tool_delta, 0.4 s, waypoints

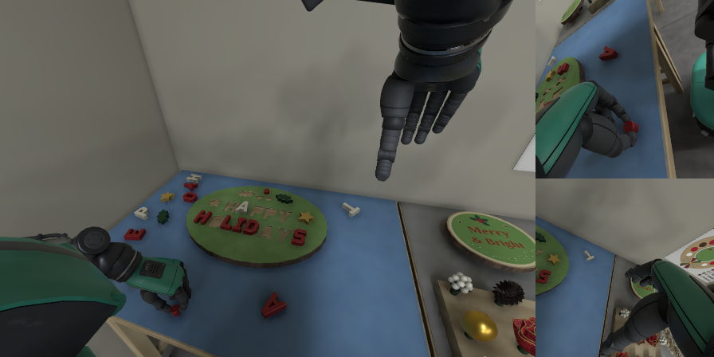R 157 140 271, 0 100 0, 55 0 84, 96, tips 15 -12 123, 21 106 124, 4 106 125, -13 107 122, -28 104 102. L -224 497 262, 0 100 0, -100 0 -8, 7, tips 15 -31 124, 16 -61 126, 6 -44 72, -10 -40 64, -21 -39 57. Base. Head 33 29. Camera 521, -2 55 84, 100 4 0

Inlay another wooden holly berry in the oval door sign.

R500500500 L472482455500500493493t501491498i501509497m500500495r500500495l500500497 B500500500
